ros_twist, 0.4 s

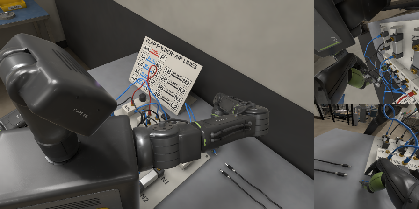R 201 -538 34, -44 -19 -88, -39 92 0, 11, tips 15 29 125, 15 65 125, 6 44 74, -10 40 66, -22 39 60. L 311 -80 217, 18 -92 -34, 98 19 0, 11, tips 15 -28 124, 15 -66 125, 6 -43 74, -10 -40 66, -21 -39 60. Base. Camera -228 -118 826, 68 -19 -71, -22 -97 6

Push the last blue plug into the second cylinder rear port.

right_twist: {linear: {x: 0.002, y: 0.001, z: -0.006}, angular: {x: 0.00, y: 0.00, z: 0.00}}
right_gripper: {position: 0.011}
right_thumb: {thumb_x: 0.000, thumb_y: 0.000, thumb_z: 0.000}
right_index: {index_x: 0.000, index_y: 0.000, index_z: 0.000}
right_middle: {middle_x: 0.000, middle_y: 0.000, middle_z: 0.000}
right_ring: {ring_x: 0.000, ring_y: 0.000, ring_z: 0.000}
right_little: {little_x: 0.000, little_y: 0.000, little_z: 0.000}
left_twist: {linear: {x: 0.000, y: 0.000, z: 0.000}, angular: {x: 0.00, y: 0.00, z: 0.00}}
left_gripper: {position: 0.011}
left_thumb: {thumb_x: 0.000, thumb_y: 0.000, thumb_z: 0.000}
left_index: {index_x: 0.000, index_y: 0.000, index_z: 0.000}
left_middle: {middle_x: 0.000, middle_y: 0.000, middle_z: 0.000}
left_ring: {ring_x: 0.000, ring_y: 0.000, ring_z: 0.000}
left_little: {little_x: 0.000, little_y: 0.000, little_z: 0.000}
cmd_vel: {linear: {x: 0.000, y: 0.000}, angular: {z: 0.000}}
